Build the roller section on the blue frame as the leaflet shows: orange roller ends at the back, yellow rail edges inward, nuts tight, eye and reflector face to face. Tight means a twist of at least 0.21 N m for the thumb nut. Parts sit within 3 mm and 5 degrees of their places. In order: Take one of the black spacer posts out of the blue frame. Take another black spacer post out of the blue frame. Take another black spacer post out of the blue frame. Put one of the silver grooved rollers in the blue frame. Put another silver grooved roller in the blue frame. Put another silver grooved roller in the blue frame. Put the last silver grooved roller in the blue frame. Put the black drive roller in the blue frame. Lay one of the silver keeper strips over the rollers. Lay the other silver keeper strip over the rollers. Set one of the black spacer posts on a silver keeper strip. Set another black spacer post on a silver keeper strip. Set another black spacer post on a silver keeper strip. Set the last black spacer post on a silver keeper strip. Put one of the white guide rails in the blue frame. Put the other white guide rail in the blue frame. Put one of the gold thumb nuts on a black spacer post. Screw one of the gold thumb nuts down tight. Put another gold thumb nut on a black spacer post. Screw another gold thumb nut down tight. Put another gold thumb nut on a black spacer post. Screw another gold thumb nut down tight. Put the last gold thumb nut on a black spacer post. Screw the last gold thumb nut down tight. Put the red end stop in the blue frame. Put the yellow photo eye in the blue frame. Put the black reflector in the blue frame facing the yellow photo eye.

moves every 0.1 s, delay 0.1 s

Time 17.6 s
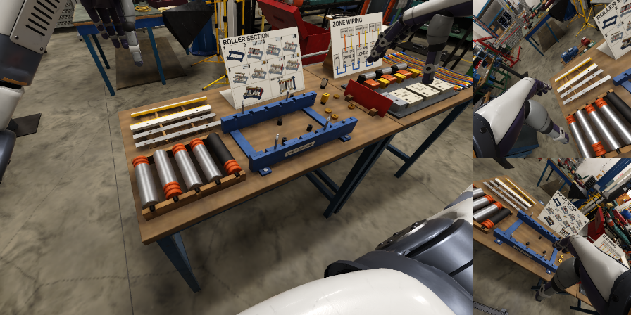C546 R582542356500600500455500589096t515488623i521606624m504606625r487607622l472604602e621564303 L446538364501600500545500411096t515512623i521394624m504394625r487393622l472396602e419541289

hold
B500496500
B500486500
B500472500
B500458500
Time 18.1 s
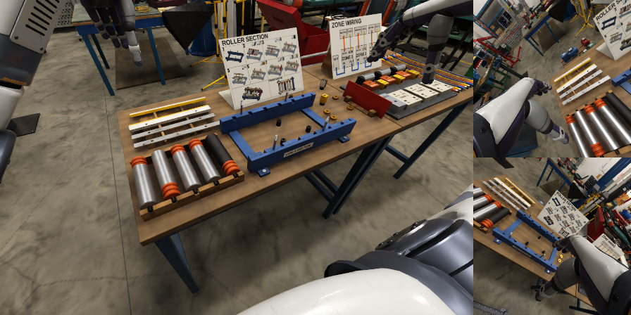C546 R582542356500600500455500589096t515488623i521606624m504606625r487607622l472604602e621564303 L446538364501600500545500411096t515512623i521394624m504394625r487393622l472396602e419541289

B500447500
B500440500
B500438500
B500439500
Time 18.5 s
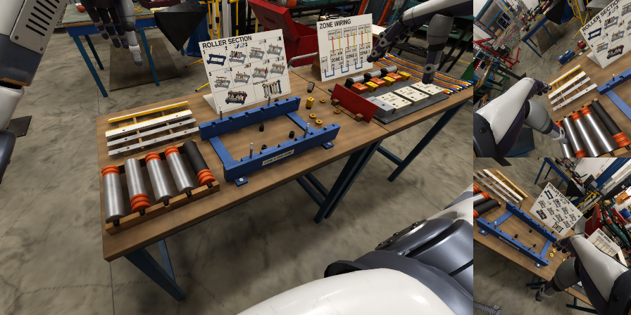C547 R582543356500600500455500589096t515488623i521606624m504606625r487607622l472604602e617564301 L446538364501600500545500411096t515512623i521394624m504394625r487393622l472396602e416541288

B500443500
B500451500
B500462500
B500475500
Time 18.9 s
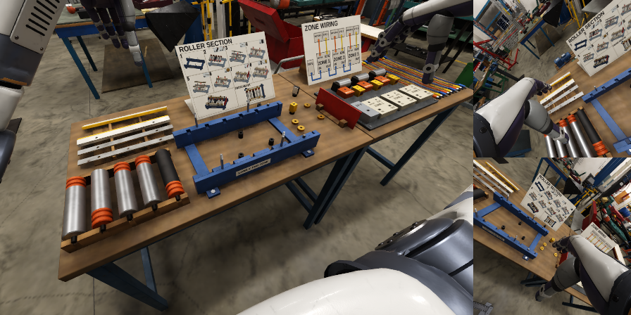C547 R582543356500600500455500589096t515488623i521606624m504606625r487607622l472604602e618564301 L446538364501600500545500411096t515512623i521394624m504394625r487393622l472396602e416541288

B500489500
hold
hold
hold
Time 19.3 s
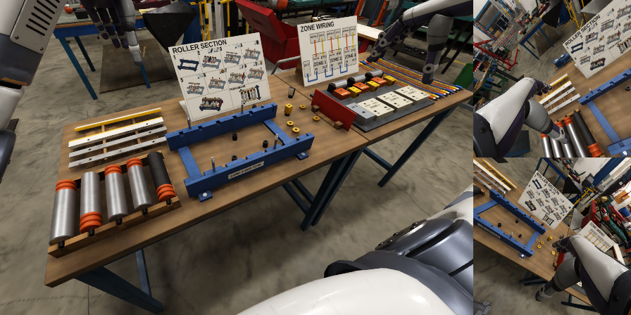C546 R582542356500600500455500589096t515488623i521606624m504606625r487607622l472604602e621564303 L446538364501600500545500411096t515512623i521394624m504394625r487393622l472396602e419541289

hold
hold
hold
hold
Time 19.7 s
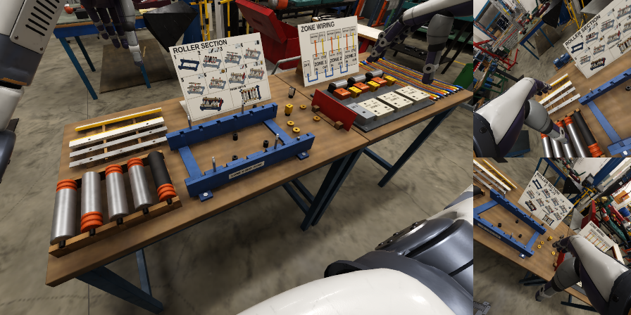C547 R582543356500600500455500589096t515488623i521606624m504606625r487607622l472604602e620564303 L446538364501600500545500411096t515512623i521394624m504394625r487393622l472396602e419541289

hold
hold
hold
hold
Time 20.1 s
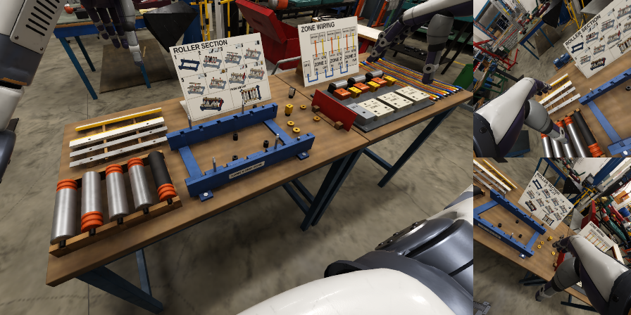C546 R582542356500600500455500589096t515488623i521606624m504606625r487607622l472604602e621564303 L446538364501600500545500411096t515512623i521394624m504394625r487393622l472396602e419541289

Rr500499500
Ri501500500m501500500r500482501l500495503
Ri502500500r501452490l503467506
Rm502500500r502437461l507440489
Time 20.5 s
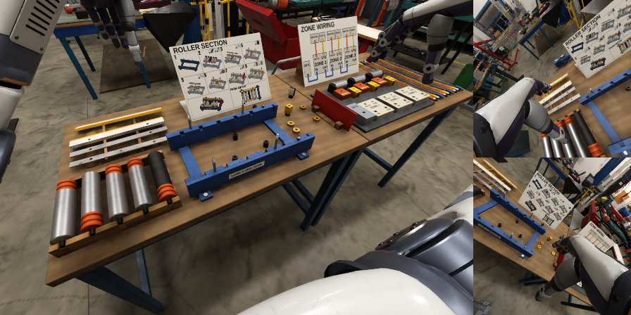C546 R582542356500600500455500589096t515488623i522605624m504606625r488596623l472601604e621564303 L446538364501600500545500411096t515512623i521394624m504394625r487393622l472396602e419541289

Ri502500500r502455449l507442460
Rr501481459l502469454
Rl501494468
Rr501500496l501501491
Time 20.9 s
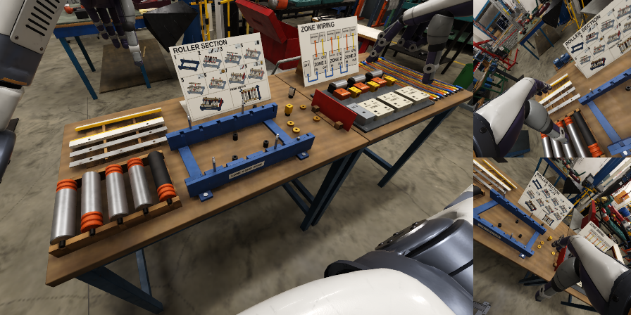C546 R582542356500600500455500589096t515488623i524605624m506606625r489540572l478538566e621564303 L446538364501600500545500411096t515512623i521394624m504394625r487393622l472396602e419541289

R498500501t500503501i500497501m500497500r501500495l501500496
R487504506500499500500t500507502i500494502
R474509512500497500500t500503501i500494501m500497500r500500497
R464512517500496500500t500503500i500498500
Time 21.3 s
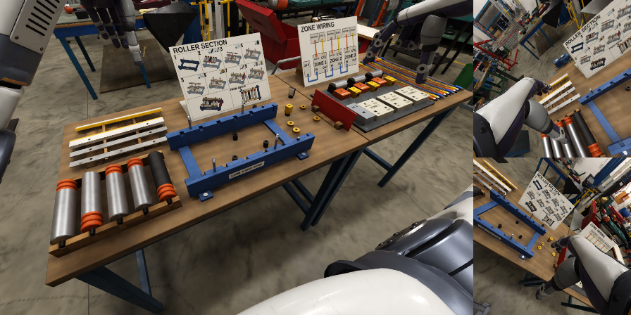C546 R579543357500600500454500589096t515492624i524602626m506604625r490540566l479539560e621563303 L446538364501600500545500411096t515512623i521394624m504394625r487393622l472396602e419541289

R460512520500496500500t500512503i500495501m500493501r500501498l500501498
R459512520500496500500t500502500i500498500m500496500r500501500l500501500
R458512520500495501500t500503500i500496500m500495500
R459512521501495501500t500498498i500499499m500496499r500500501l500500501
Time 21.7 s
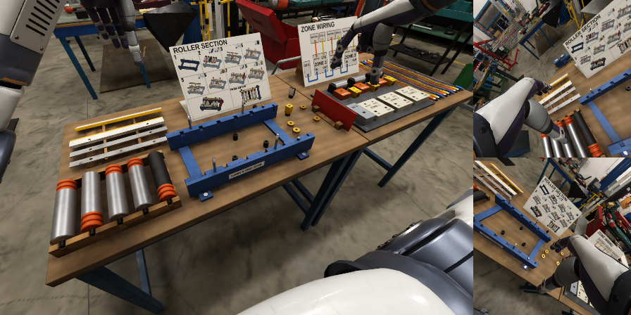C547 R564548365501600499449501586085t515497625i524596626m506598626r490541565l479540559e622555303 L446538364501600500545500411096t515512623i521394624m504394625r487393622l472396602e419541289

R460512524501496501500t500505499i500494499m500496500
R460512523501496501500t500506499i500497500m500495500
R460512521500496501500t500507499i500496500m500495500
R460512519500496501500t500504500i500495500m500495500e482463512
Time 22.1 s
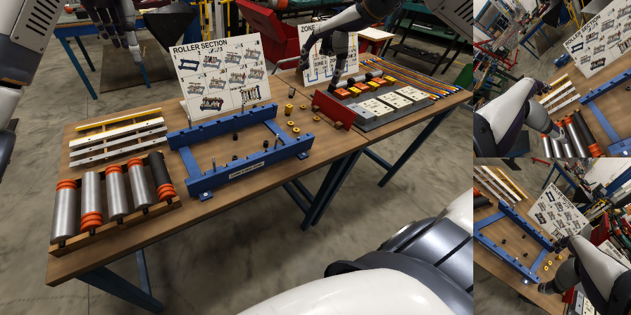C546 R548553374501600499444501583075t515502625i524592626m506593625r490541566l478539560e619538304 L446538364501600500545500411096t515512623i521394624m504394625r487393622l472396602e419541289

R460513519501496501500t500504500i500491500m500491500
R460513519501496501500t500504500i500496500m500495500
R461512518501496501500t500508500i500496500m500491500
R461511518501496501500t500504500i500496500m500495500
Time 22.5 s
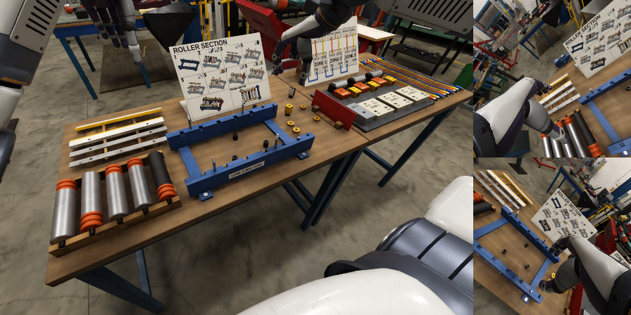C546 R532558381501600499439501579063t515507625i524585626m506585625r490541566l478539560e611524309 L446538364501600500545500411096t515512623i521394624m504394625r487393622l472396602e419541289

R460511518501496501500t500508500i500491500m500495500
R459511519500496500500t500503500i500495500m500495500
R459510518500496500500t500504500i500495500m500495500
R471507513500497501500t500503500i500497500
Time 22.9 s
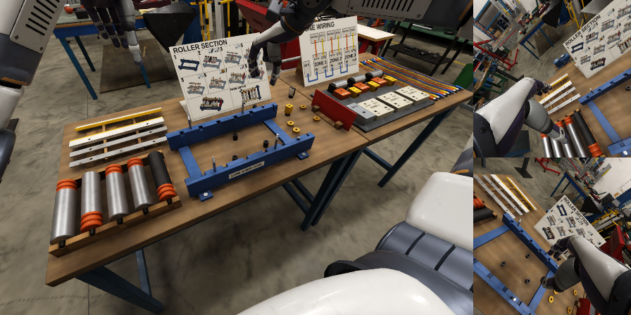C546 R516562388501600499435501576049t515514625i524578626m506578625r490541566l478539560e598515317 L446537364501600500545500411096t515512623i521394624m504394625r487393622l472396602e419541289

Rt500504500
R499500501501500501500t500506499i500496499m500497499r500500499
R502499499t500514498i499493499m500493499r500500497l501500498
Rt500501500i500501500m501500500r500499500l501500500
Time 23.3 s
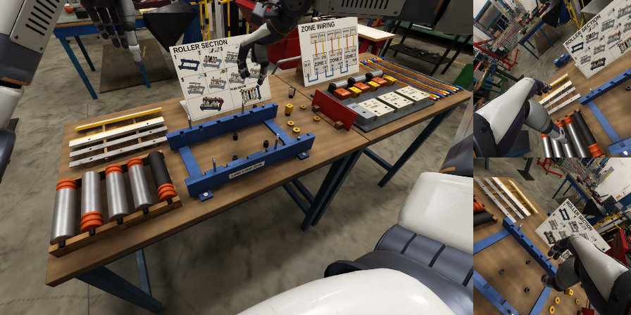C547 R511564390500600499433501575042t515518624i524575625m506575625r490541566l478539560e592513321 L446538364501600500545500411096t515512623i521394624m504394625r487393622l472396602e419540289

R500500500r500500501
R501500501m500504501
R505499501500501500500i500501500
R510497502501502500500
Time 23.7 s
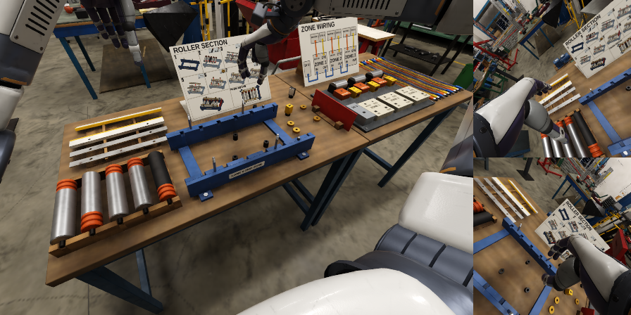C547 R511564391500600500434500575040t515520624i524575625m506575625r490540566l479539559e592513321 L446538364501600500545500411096t515512623i521394624m504394625r487393622l472396602e419541289

R514496503501503499500
R517495503501504499500e508498493
R521495504501505499500
R525494504502506500500e512497488
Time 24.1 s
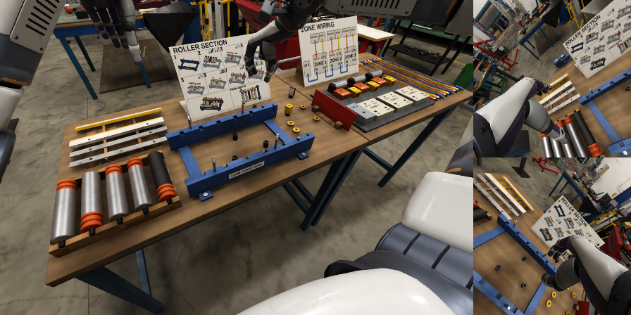C547 R517562392501600501437500578041t515519624i523575625m506575626r490540566l479539560e595513319 L446538364501600500545500411096t515512623i521394624m504394625r487393622l472396602e419541289

R529494504502506500500
R532493504501507500500e514499485
R535494503501508499500
R537494503501508500500e516500483
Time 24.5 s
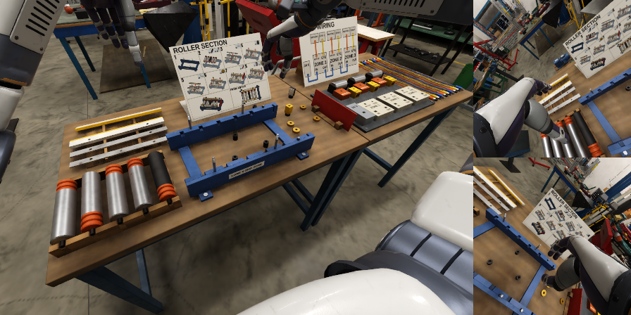C546 R529560393501600503444498583041t515519624i523575625m506575626r490540566l479539560e600513315 L446538364501600500545500411096t515512623i521394624m504394625r487393622l472396602e419541289

R538496501501509500500
R540497500501509501500e518505482
R540500498500509501500e519508482
R540502498500509502500e519509482
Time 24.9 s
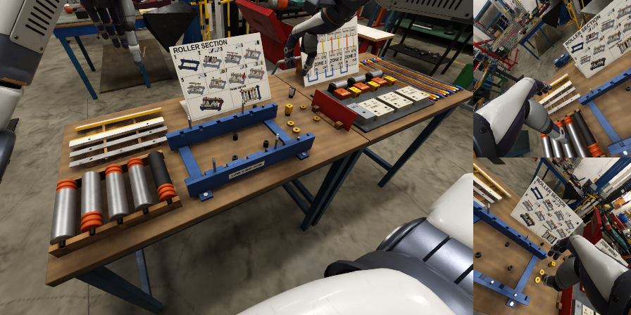C546 R544558394500600505455496589041t515519624i523575625m506575626r490540566l479539560e607514308 L446538364501600500545500411096t515512623i521394624m504394625r487393622l472396602e419540289

R538505496499509502500
R536508495499509503500e518515483
R534511494498509504500
R530513494498508504500
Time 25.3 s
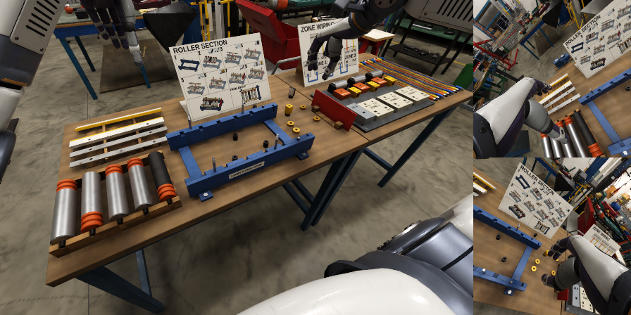C546 R559560392497600504467495594041t515519624i523575625m506575626r490540566l479539560e615520301 L446538364501600500545500411096t515512623i521394624m504394625r487393622l472396602e419541289

R524516494497507504500
R519518493497505504500
R514520494496505505500e511522493
R508521494496504505500e509525496
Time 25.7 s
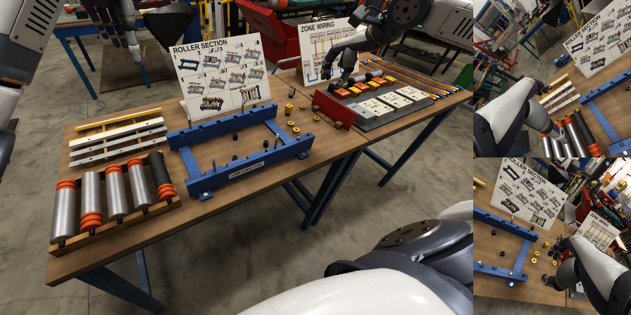C547 R568567389490600501475497597041t515519624i523575625m506575626r490540566l479539560e621529296 L446538364501600500545500411096t515512623i521394624m504394625r487393622l472396602e419541289

R502522495496502505500e507526500
R496522495497501504500e504527502
R490520497497500504500e502526505
R485519497497499503500e500526508
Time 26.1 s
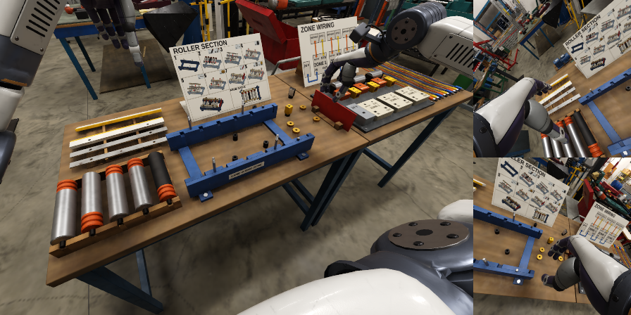C546 R569574388484599497478500598041t515519624i523575625m506575626r490540566l479539560e624539295 L446538364501600500545500411096t515512623i521394624m504394625r487393622l472396602e419541289

R481516498497498503500e498522511
R477514498497497503500
R474512498498496502500
R472509499499496501500
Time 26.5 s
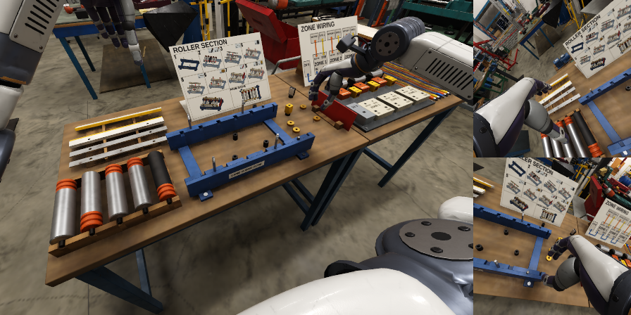C546 R561581386480598492476503597041t515519624i523575625m506575626r490540566l479539560e623547299 L446537364501600500545500411096t515512623i521394624m504394625r487393622l472396602e419540289

R471506499499495500500
R470503499500495499500e490510518
R471501499500495498500e489504517
R472499498501495498500e489499516 Le500501500
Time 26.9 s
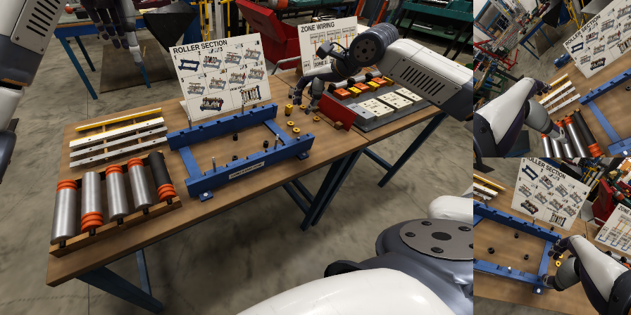C547 R549585386480598490469504595041t515519624i523575625m506575626r490540566l479539560e620555305 L446539364501600500545500411096t515512623i521394624m504394625r487393622l472396602e419542289

R473498498501495497500e489499516
R473494499502495497500e489497516
R474492499503495496500e488493516
R479494498503496496500e490493513 Le502502499
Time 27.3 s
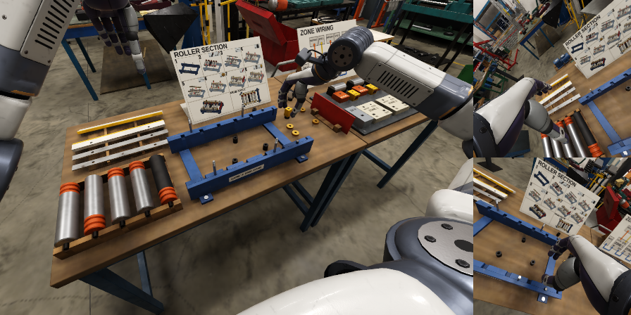C547 R538587385485598490463503593041t515519624i523575625m506575626r490540566l479539560e615557312 L446542364501600500545500411096t515512623i521394624m504394625r487393622l472396602e418545289

R482492498503496496500
R484490499503496496500e491491511
R485489500503497495500e491486510
R488494499503498495500 Le501500499
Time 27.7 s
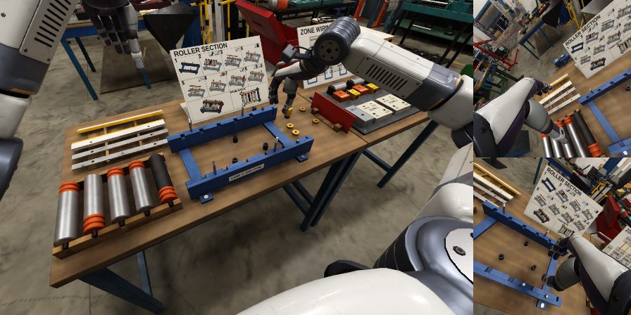C547 R531583385491599494458502591041t515519624i523575625m506575626r490540566l479539560e611555317 L446542364501600500545500411096t515512623i521394624m504394625r487393622l472396602e419545289

R490494498503498496500e493491506
R492493499503498497500 Le504502499
R494491501503499497500e496484502
R495497499501499497500 Le503502499
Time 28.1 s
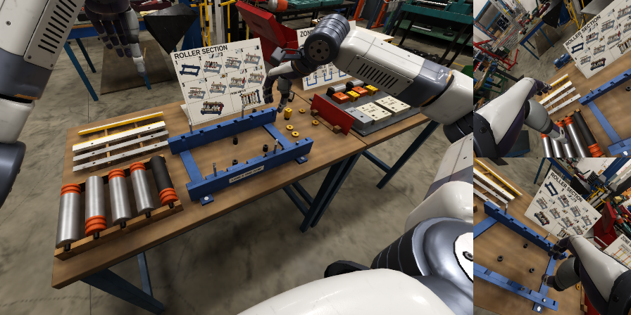C546 R528581385497600498456500590041t515519624i523575625m506575626r490540566l479539560e609552320 L446542364501600500545500411096t515512623i521394624m504394625r487393622l472396602e418544290

R495493500502499498500e497486501
R497499499
R498495501501500499500
hold
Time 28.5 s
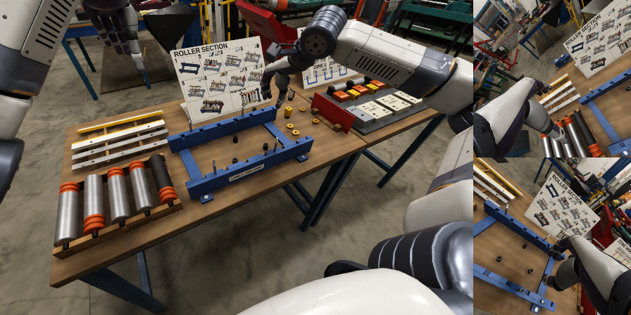C547 R526578385500600500455500589041t515519624i523575625m506575626r490540566l479539560e608547321 L446541364501600500545500411096t515512623i521394624m504394625r487393622l472396602e419544290

hold
hold
R502510503500493500500e502510498
R503521506501486500500
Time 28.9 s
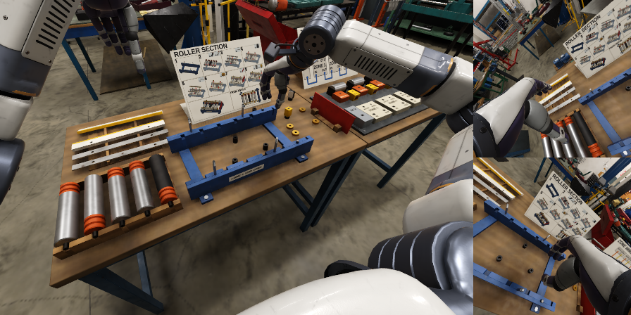C546 R526578385500600500455500589041t515519624i523575625m506575626r490540566l479539560e607547321 L446541364501600500545500411096t515512623i521394624m504394625r487393622l472396602e419544290

R502527508500482500500
R500526509500482501500
R499528507500482501500
R500529506500482500500m500499500
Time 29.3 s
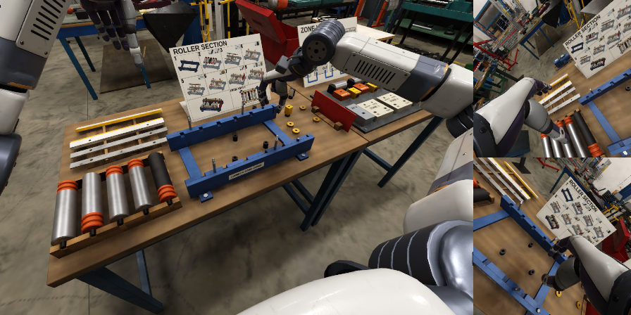C547 R527586388500600500435500576041t515519624i523575625m506575626r490540566l479539560e608549320 L446539364501600500545500411096t515512623i521394624m504394625r487393622l472396602e419542290

R500528506500482500500
R500527506500482500500
R499527507501482501500
R498527507500482500500i500499500
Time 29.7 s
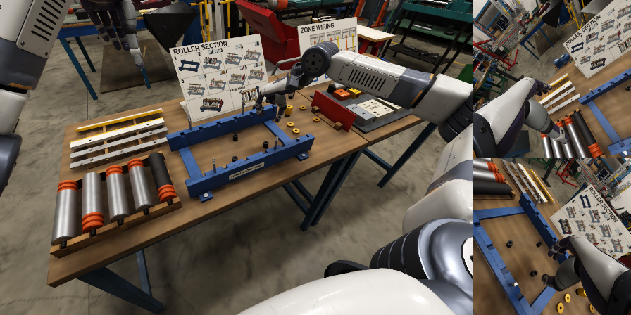C546 R527596390500600500420501560041t515519624i523575625m506575626r490540566l479539560e607552322 L446539364501600500545500411096t515512623i521394624m504394625r487393622l472396602e419542290

R498527507500482500500
R498526507500482500500
R499527507500482500500e488506510
R499526506500483500500
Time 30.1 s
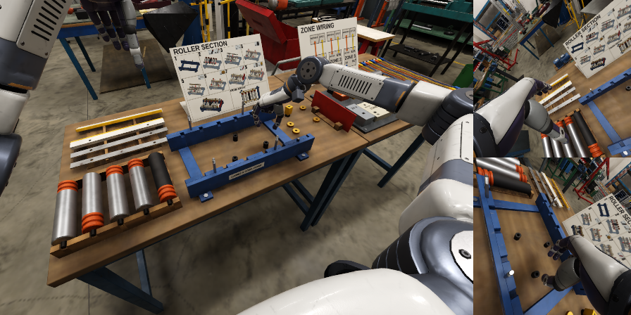C546 R526608393500600500406500535040t515519624i523574625m506574626r490540566l479539560e603555325 L446539364501600500545500411096t515512623i521394624m504394625r487393622l472396602e419542290

R500517504501489500500
hold
hold
R500499499500500500500
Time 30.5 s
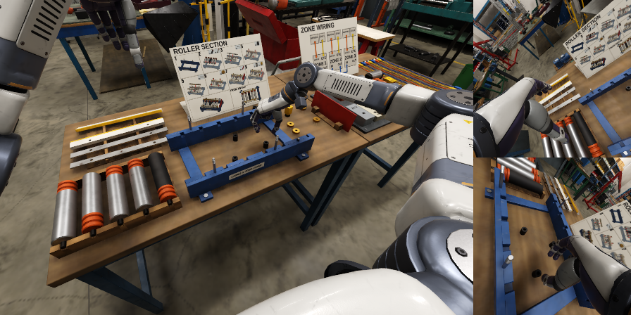C547 R526614394500600500403500523040t515519624i523574625m506574626r490540566l479539560e600557328 L446539364501600500545500411096t515512623i521394624m504394625r487393622l472396602e419542290

hold
hold
hold
hold
R500500500
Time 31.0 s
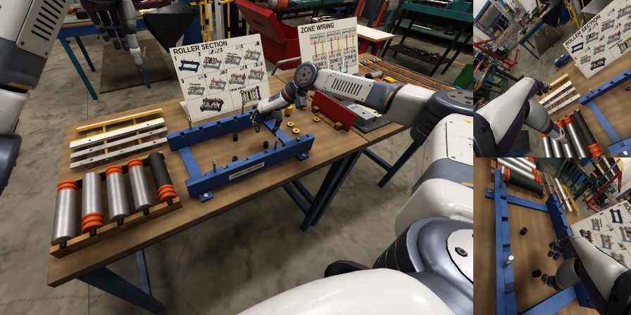C546 R526614394500600500403500523040t515519624i523574625m506574626r490540566l479539560e600557328 L446539364501600500545500411096t515512623i521394624m504394625r487393622l472396602e419542290

hold
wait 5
R503518504
R506535507
R506538506
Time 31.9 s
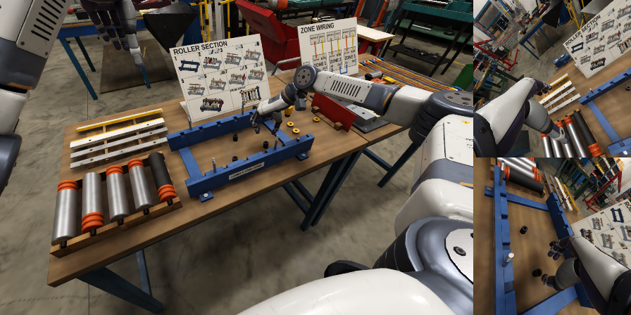C546 R526615395500600500403500523040t515519624i523574625m506574626r490540566l479539560e599557328 L446539364501600500545500411096t515512623i521394624m504394625r487393622l472396602e419542290

R503526503
R500519500
R499517500
R499512500
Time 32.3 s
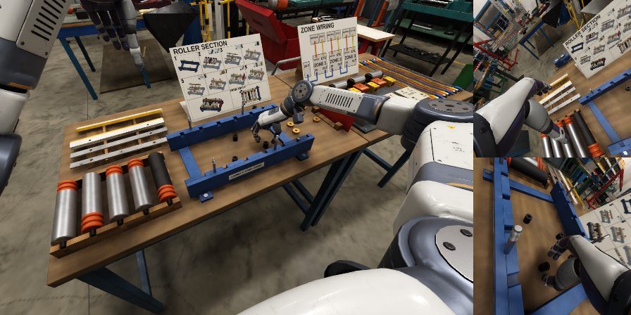C546 R527629396500600500403500523040t515519624i523574625m506574626r490540566l479539560e598562329 L446539364501600500545500411096t515512623i521394624m504394625r487393622l472396602e419542290

hold
hold
hold
hold
hold
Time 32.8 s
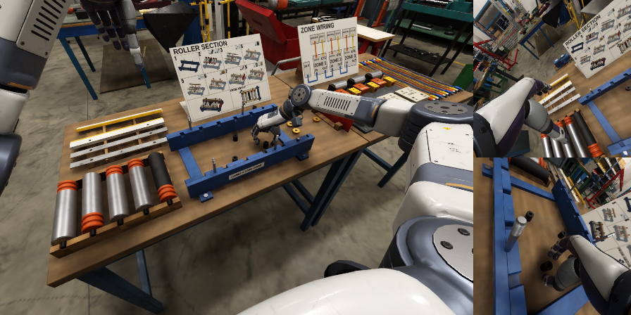C547 R527631396500600500403500523040t515519624i523574625m506574626r490540566l479539560e597563329 L446539364501600500545500411096t515512623i521394624m504394625r487393622l472396602e419542290

Rt500505500i500495500m500495500
hold
Rt500505500i500495500m500495500
Rt500504500i500495500m500495500
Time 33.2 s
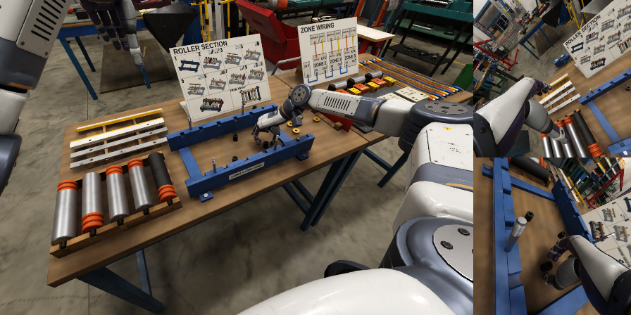C547 R527631396500600500403500523033t515522624i523571625m506571626r490540566l479539560e597563329 L446539364501600500545500411096t515512623i521394624m504394625r487393622l472396602e419542290

Rt500504500i500495500m500495500
Rt499504500i500495500m500494500
Rt499504500i500495500m500494500
Rt500505500i500495500m500494500
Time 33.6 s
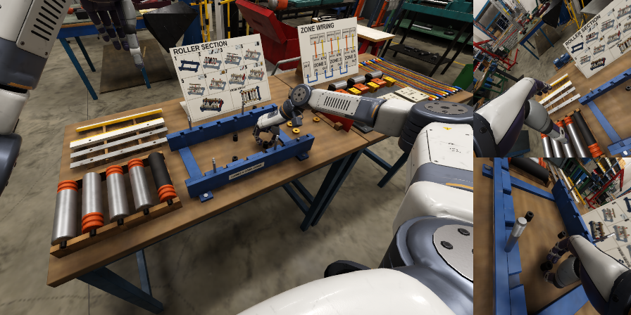C546 R527631396500600500403500523022t515527624i523564625m506564626r490540566l479539560e597563329 L446539364501600500545500411096t515512623i521394624m504394625r487393622l472396602e419542290

Rt500505500i500495500m500494500
Rt500505500i500495500m500494500
Rt500500499i500499500m500494500
Ri500500499m500494499
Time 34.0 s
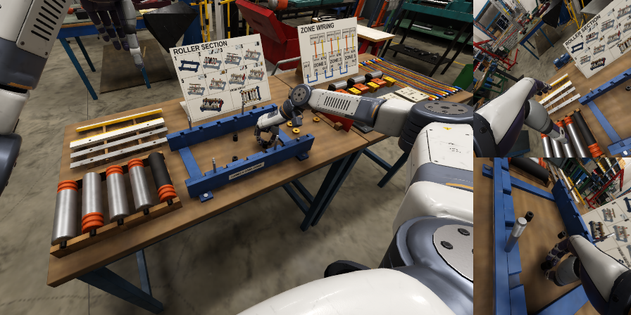C546 R527631396500600500403500523013t515531625i524561626m506557626r490540566l479539560e597563329 L446539364501600500545500411096t515512623i521394624m504394625r487393622l472396602e419542290

Rt501503499i500497499m500499499
Rt501510499i499494499m500499499r500500499l500500499
Rt501514497i499492498m500498498r500500497l500500497
Rt501510498i499494499
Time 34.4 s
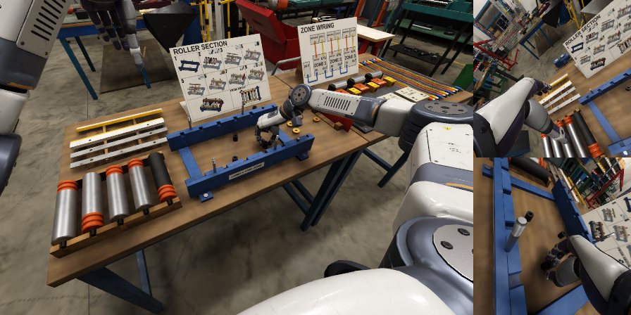C546 R527631396500600500403500523012t515531624i524560626m506554625r490540566l479539559e597563329 L446539364501600500545500411096t515512623i521394624m504394625r487393622l472396602e419542290

R500496500t502511497i498492497m500496498r500500497
R501489500r500500497l500500498
R501479500i498491497l501500498e503490499
R500471500m500498499r499500497l501501498
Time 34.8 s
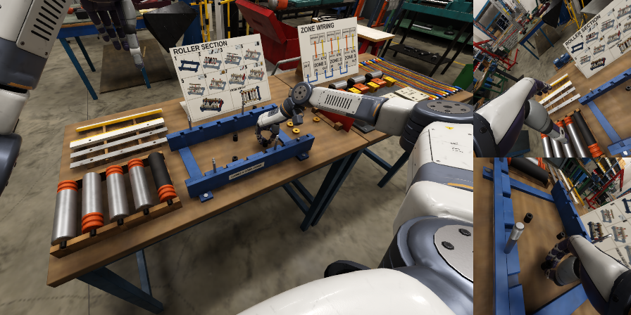C547 R528628396500600500403500523009t514532624i524561626m506552624r491540562l479540556e597562329 L446539364501600500545500411096t515512623i521394624m504394625r487393622l472396602e419542290

R500462500r499500497l500501498
R500456500
R507454502500503500500r500501497l500500498
R519457505499508500500
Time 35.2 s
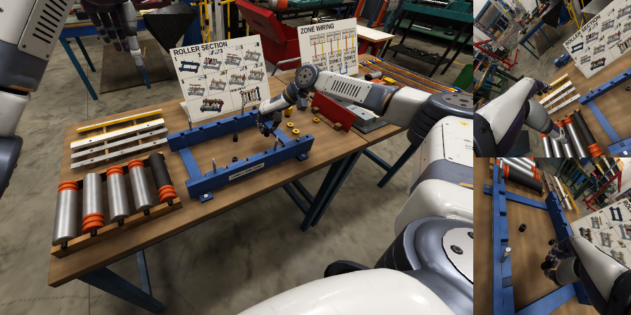C546 R528613396500600500403500523009t514532624i524561626m506553624r490540559l479541554e599558328 L446540364501600500545500411096t515512623i521394624m504394625r487393622l472396602e419543290

R531468507499513500500l500501498
R539484506500517500500
R543496507500519500500r500501499
R545500508500519500500
